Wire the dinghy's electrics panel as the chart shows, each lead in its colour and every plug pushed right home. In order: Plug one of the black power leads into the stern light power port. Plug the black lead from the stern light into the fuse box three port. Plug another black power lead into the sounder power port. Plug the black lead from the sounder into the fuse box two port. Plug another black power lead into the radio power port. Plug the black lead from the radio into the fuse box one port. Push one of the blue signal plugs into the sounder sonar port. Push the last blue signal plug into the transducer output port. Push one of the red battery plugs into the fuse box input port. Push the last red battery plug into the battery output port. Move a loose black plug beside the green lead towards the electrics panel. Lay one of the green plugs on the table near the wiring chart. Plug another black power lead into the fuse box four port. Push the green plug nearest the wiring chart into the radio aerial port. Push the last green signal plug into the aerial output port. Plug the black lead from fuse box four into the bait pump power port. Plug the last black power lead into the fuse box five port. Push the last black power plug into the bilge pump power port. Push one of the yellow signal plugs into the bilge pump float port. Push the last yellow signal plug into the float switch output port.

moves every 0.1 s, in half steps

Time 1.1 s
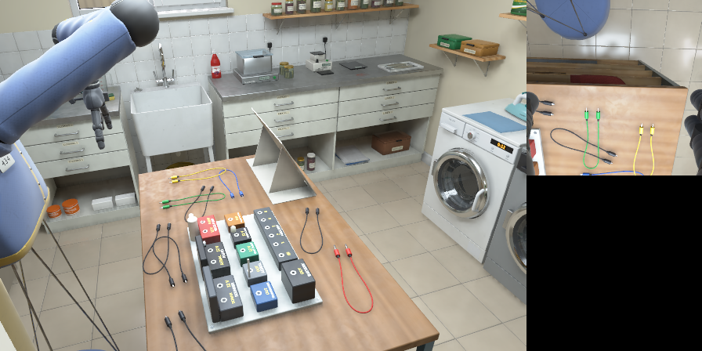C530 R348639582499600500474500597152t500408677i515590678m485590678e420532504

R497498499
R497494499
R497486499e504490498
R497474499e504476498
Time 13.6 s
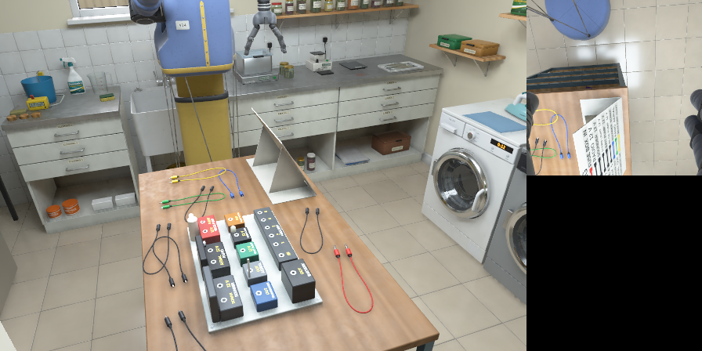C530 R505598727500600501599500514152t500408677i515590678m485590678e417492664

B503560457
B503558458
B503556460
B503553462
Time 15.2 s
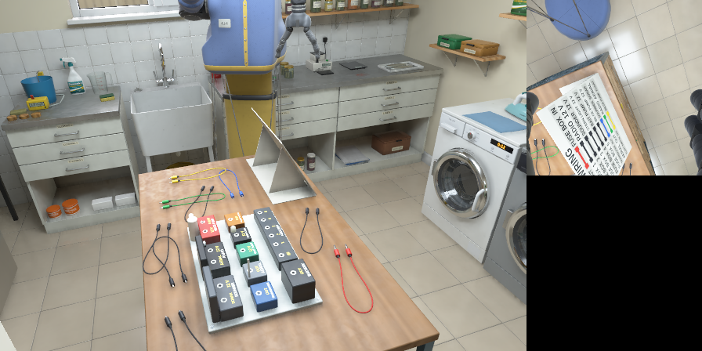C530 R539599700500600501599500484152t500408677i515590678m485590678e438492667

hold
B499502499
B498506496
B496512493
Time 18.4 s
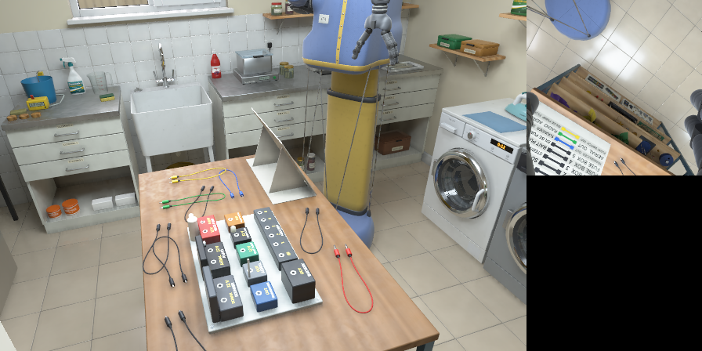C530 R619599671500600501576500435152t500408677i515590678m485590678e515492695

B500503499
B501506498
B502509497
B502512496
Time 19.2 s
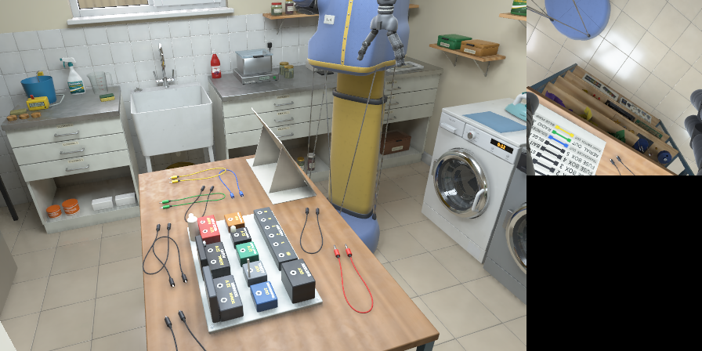C530 R624598662501600500574500433152t500408677i515590678m485590678e520492689

B504526492
B504528491
B504532491
B504534490
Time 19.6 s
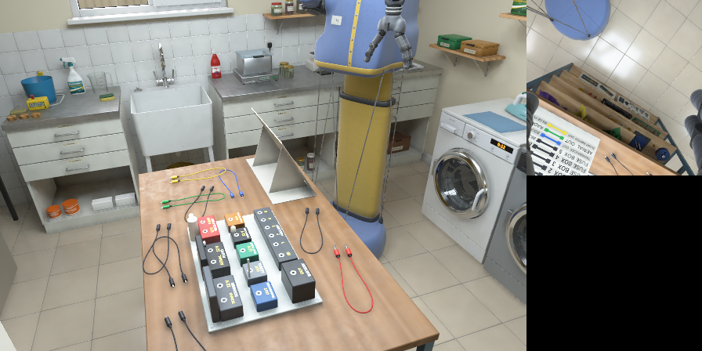C530 R629598652501600500573500431152t500408677i515590678m485590678e526492682

B504536489
B505539489
B506542488
B506543487
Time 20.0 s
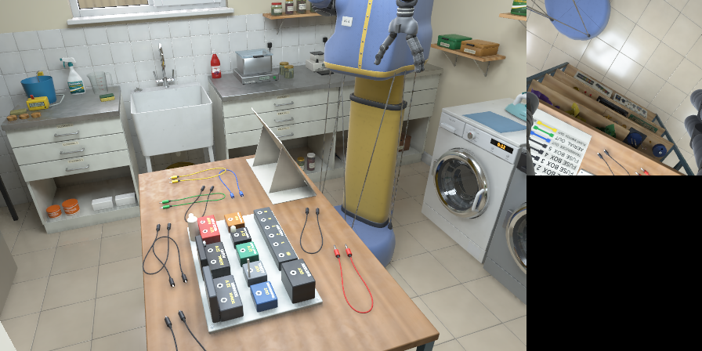C530 R636598638501600500570500429152t500408677i515590678m485590678e534492672

B506545486
B506548486
B507550485
B507552484
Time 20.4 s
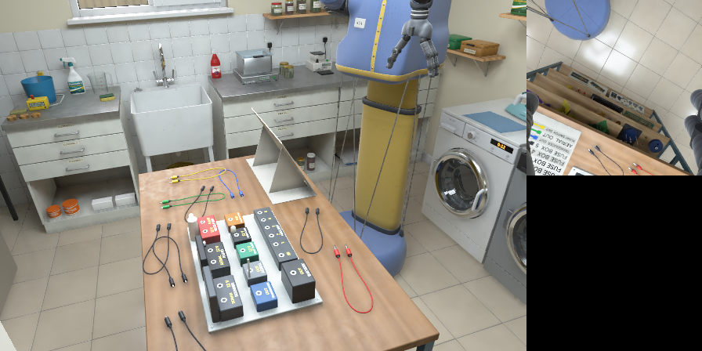C530 R643598621501600500567500425152t500408677i515590678m485590678e542492660

B507553484
B508556484
B508557484
B508558483
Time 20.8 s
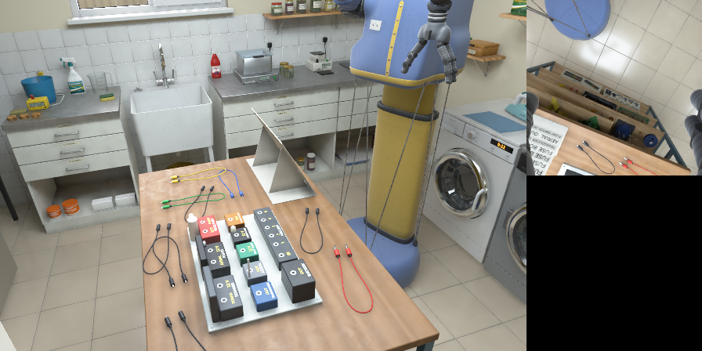C530 R651599600501600500563500422152t500408677i515590678m485590678e552492645

B508559482
B508561482
B508563481
B509564481
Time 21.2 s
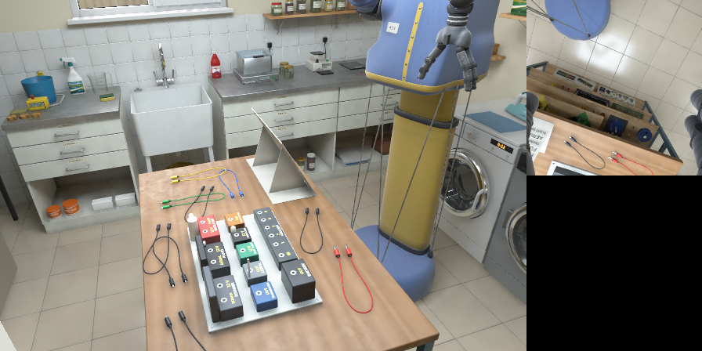C530 R658598578501600500558500419152t500408677i515590678m485590678e562492628

B509564481
B509565481
B509565481
B509565480
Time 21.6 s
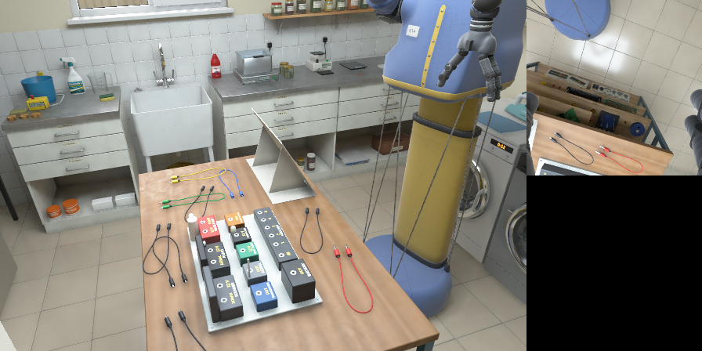C530 R665599553501600500553500415152t500408677i515590678m485590678e571492609

B509567480
B510568480
B510568480
B509567480
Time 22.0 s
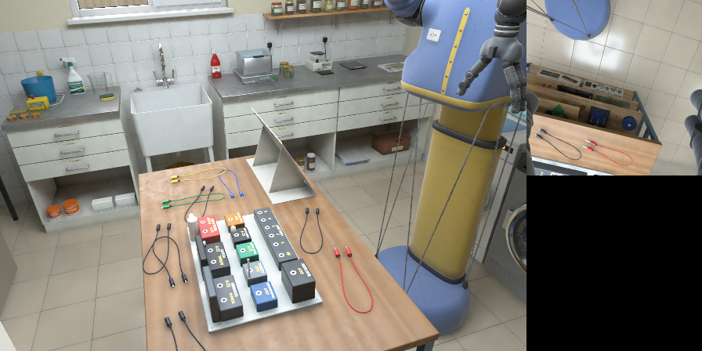C530 R669599527501600500548500412152t500408677i515590678m485590678e580492589

B509567480
B509568480
B509567480
B510567480
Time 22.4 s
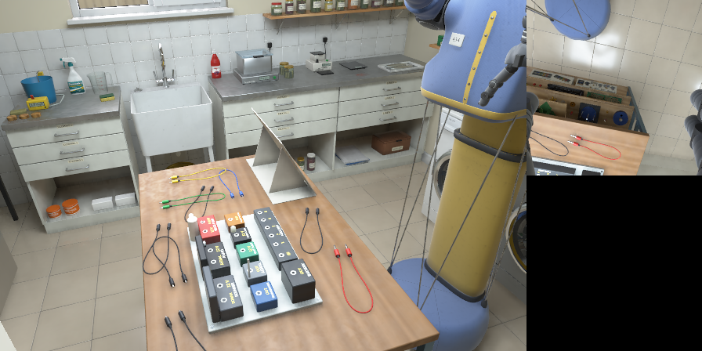C530 R673598501501600500542500409152t500408677i515590678m485590678e588492569

B509565481
B509566481
B509564481
B509564480
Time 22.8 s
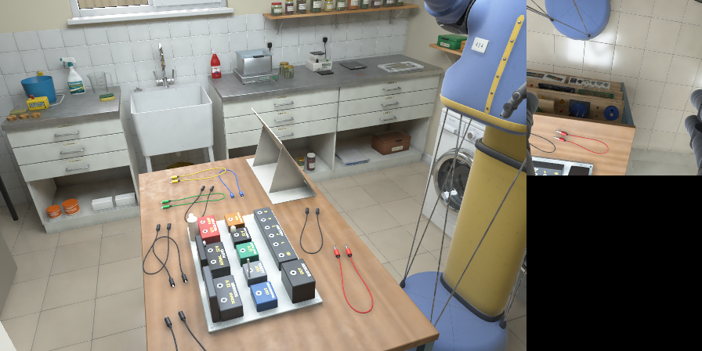C530 R674599476501600500537500407152t500408677i515590678m485590678e593492548

B509563481
B509562482
B508561482
B508560482
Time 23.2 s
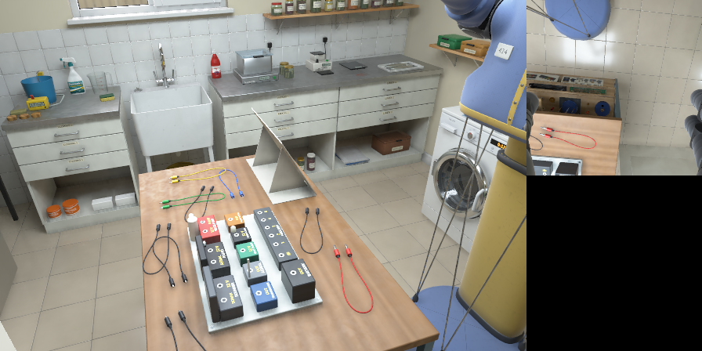C530 R674599452501600500531500405152t500408677i515590678m485590678e598492529

B508558483
B508556484
B507554484
B507553484
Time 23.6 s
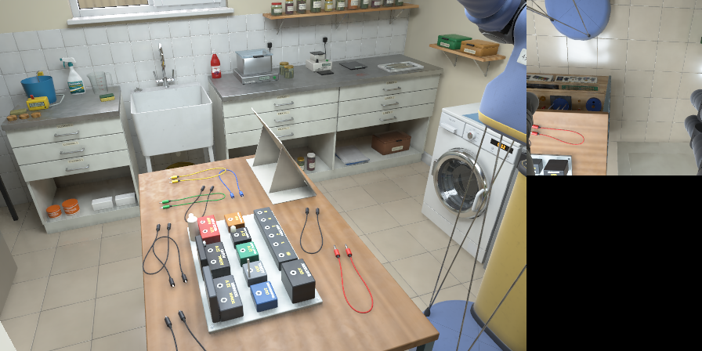C530 R674599430501600500527500404152t500408677i515590678m485590678e601492511

B507551485
B507548486
B506547486
B506545486
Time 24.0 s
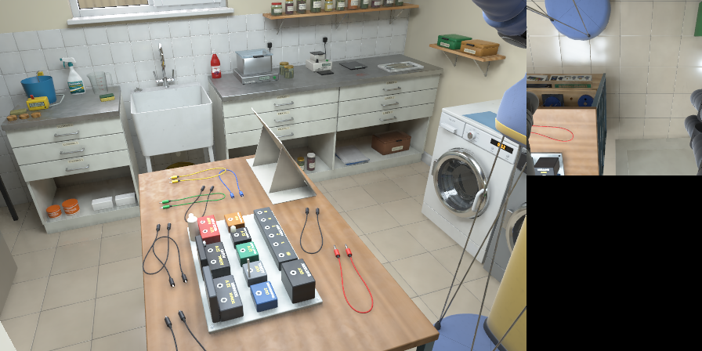C530 R672599412501600500522500403152t500408677i515590678m485590678e603492495

B506543487
B505540488
B505538489
B505536490
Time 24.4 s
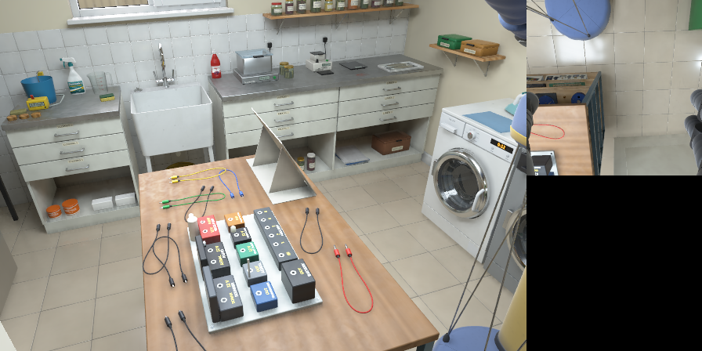C530 R670599397501600500519500402152t500408677i515590678m485590678e604492482

B504532490
B504530491
B504528492
B503524493
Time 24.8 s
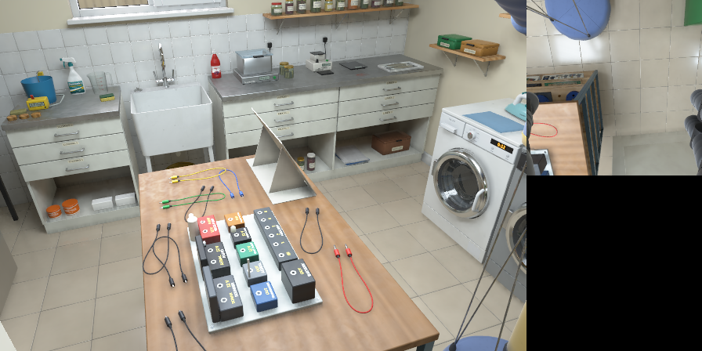C530 R668599385501600500516500401152t500408677i515590678m485590678e604492472

B503522493
B502520494
B502517495
B502513496
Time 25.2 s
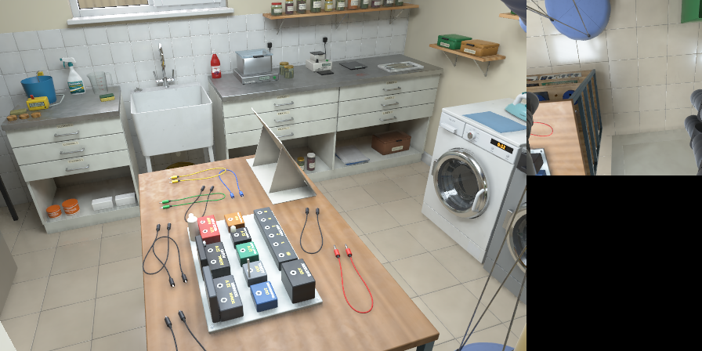C530 R667599378501600500514500401152t500408677i515590678m485590678e604492466

B501511497
B501508498
B501505498
hold
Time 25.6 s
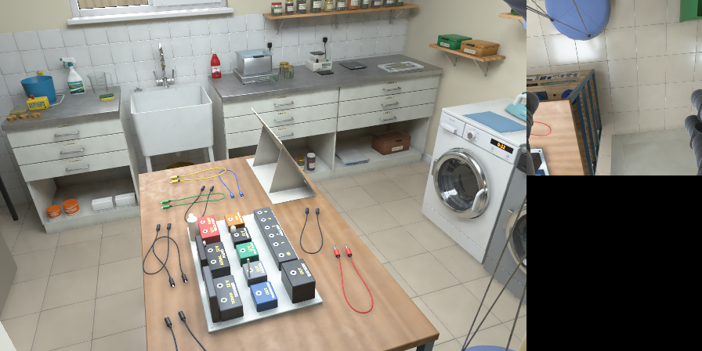C530 R666599376501600500514500401152t500408677i515590678m485590678e604492463

hold
hold
hold
R500498500
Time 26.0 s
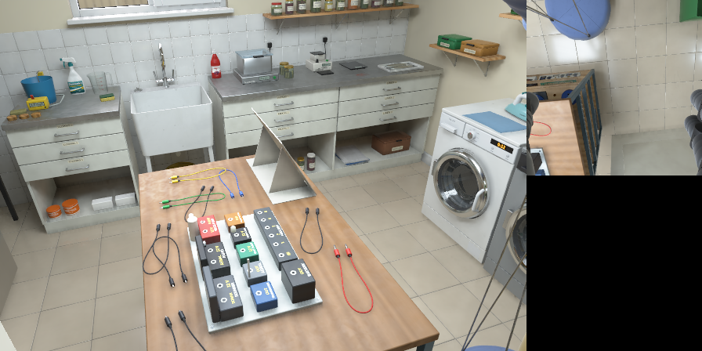C530 R666598376501600500514500401152t500408677i515590678m485590678e604492463

R497498499498502501500
R495496498497502499500
R489494496496504500500
R485494496495504498500
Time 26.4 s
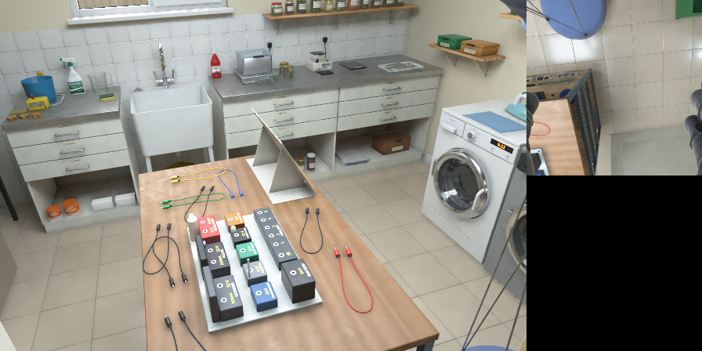C530 R663598375501600497511497401152t500408677i515590678m485590678e603492465

R481494498493506499500e477520525
R477494498493508499500e474524528
R473492495490508498500e474522533
R469492495490508498500e471522536
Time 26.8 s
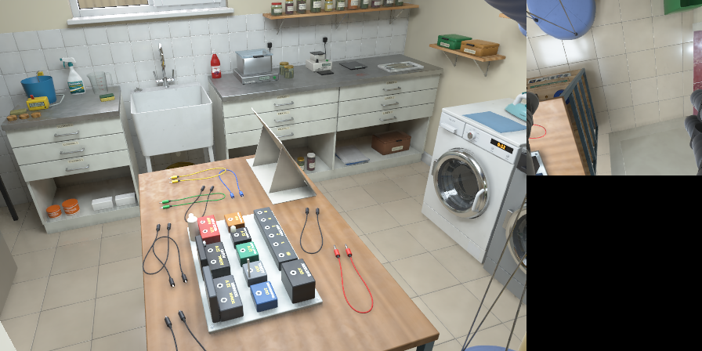C530 R657597374502600491506491401152t500408677i515590678m485590678e598496471

R462492496488510499500e470526539
R458492496488512499500e467530545
R454492498488514499500e467532550
R451492500486514498500e466536554
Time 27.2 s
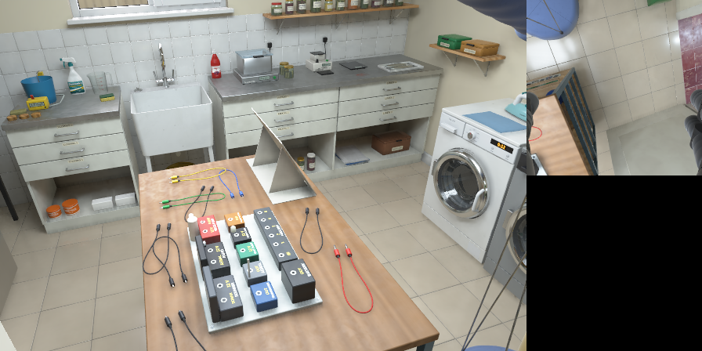C530 R647595373502598482496482402152t500408677i515590678m485590678e592502480

R445494500486514498500e465538560
R441496502487516500500e465542560
R436498507487518500500e466546563
R431500509486520498500e467550570
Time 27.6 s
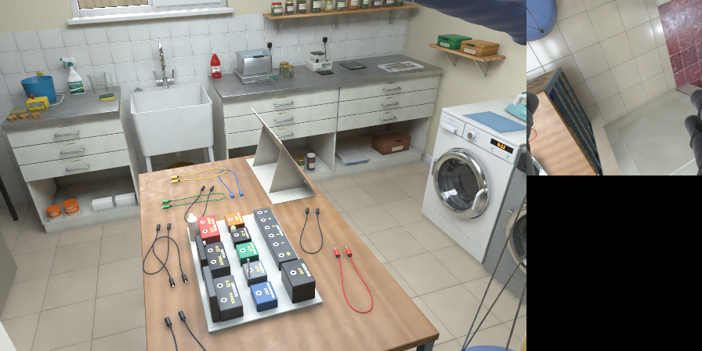C530 R632595374501596472483472405152t500408677i515590678m485590678e585511492

R428500513484522499500e469550573
R424502517484522499500e472554574
R421506521485524501500e473560576
R417510525485524501500e478560578
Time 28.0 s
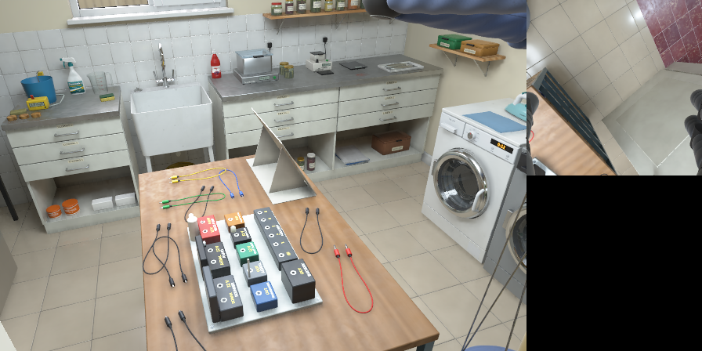C530 R614596379495592461467462414152t500408677i515590678m485590678e578522509

R417514530487524500500e481560580
R415516535487526500500e483568584
R414518542487528500500e489566586
R412522548489528501500e492564588
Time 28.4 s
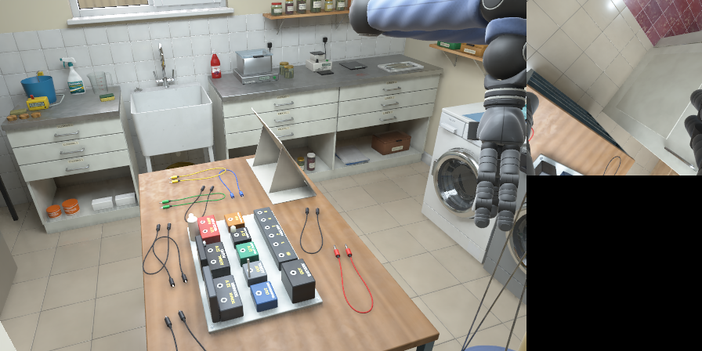C530 R594600388488588454450454427152t500408677i515590678m485590678e575535527

R413528554489528501500e498568586
R414532560490530503500e501568589
R416534566490530503500e506566589
R419534571492530502500
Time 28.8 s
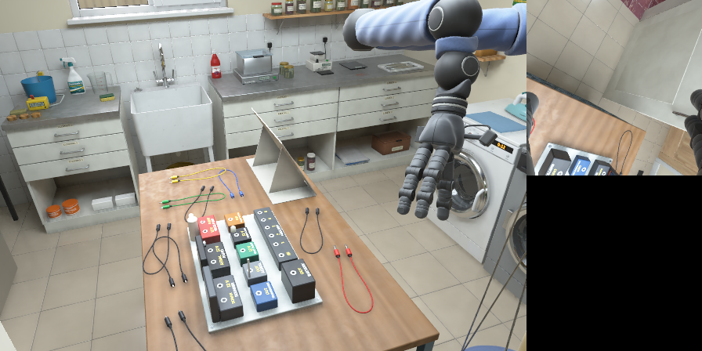C530 R574607402477584451435449443152t500408677i515590678m485590678e575549545

R422540578495530503500e514562589
R425540583495530503500e520564586
R429544586495530503500e524564586
R434542588495530504500e527556583
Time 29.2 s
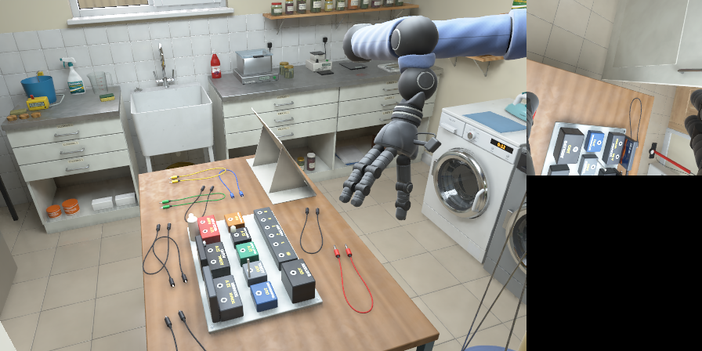C530 R556617422465582454425446462152t500408677i515590678m485590678e580562564

R438544593498530505500e530554579
R444544594500528504500e532548578
R449544596500528504500e535546576
R454544598500526504500e539544575
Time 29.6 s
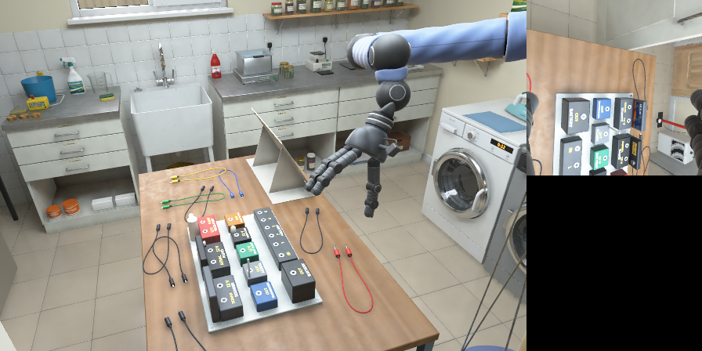C530 R543627444454580462420444479152t500408677i515590678m485590678e587572581

R459542598500526504500e541538574
R466538595502524504500e539534566
R471538595502524504500e541532560
R476536592503522505500e542528558
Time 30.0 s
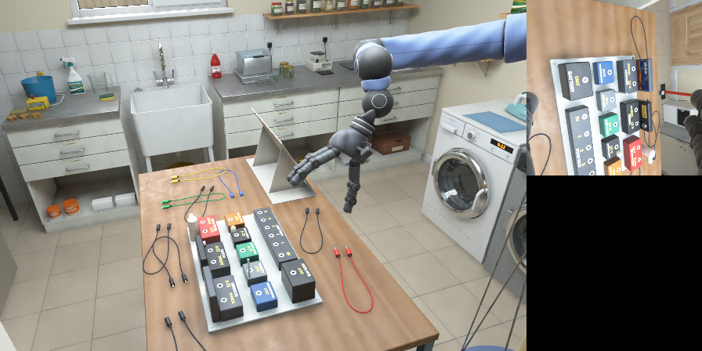C530 R535636466446579471419442493152t500408677i515590678m485590678e595579595

R481534589504522505500e539524557
R485530583504520503500e538522550
R487528578504518505500
R490524574504516505500
